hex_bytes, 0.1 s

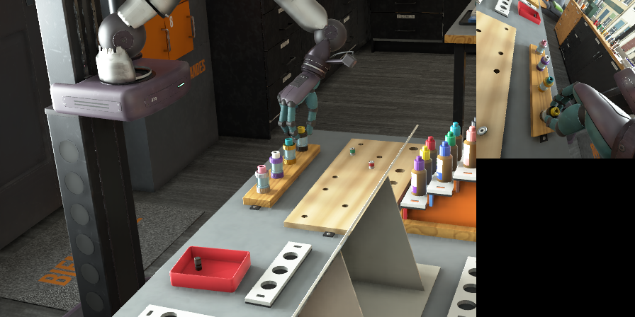R 96 669 1763, 1 100 -1, -84 0 -54, 19, tips 22 30 124, 23 66 125, 5 63 124, -10 43 55, -22 42 51. Base. Camera 733, -3 38 92, 100 8 0

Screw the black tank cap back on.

800800800800800800F0581678082681484D81A7FC81A811800800800800800800800800800
